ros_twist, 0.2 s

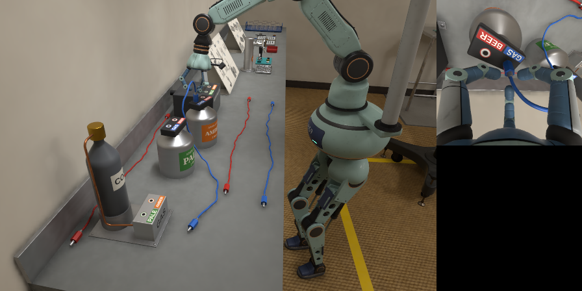R 602 -58 1058, 17 16 -97, 54 81 23, 30, tips 0 -24 132, 19 12 131, -20 12 132. Base. Camera 687 1077 1516, -13 -84 -53, -99 15 1

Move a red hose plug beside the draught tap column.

twist: {linear: {x: -0.031, y: -0.059, z: 0.134}, angular: {x: 0.04, y: -0.01, z: -0.09}}
gripper: {position: 0.033}
thumb: {thumb_x: 0.000, thumb_y: -0.002, thumb_z: 0.006}
index: {index_x: 0.006, index_y: 0.000, index_z: 0.005}
middle: {middle_x: 0.000, middle_y: 0.000, middle_z: 0.000}
cmd_vel: {linear: {x: 0.000, y: 0.000}, angular: {z: 0.00}}
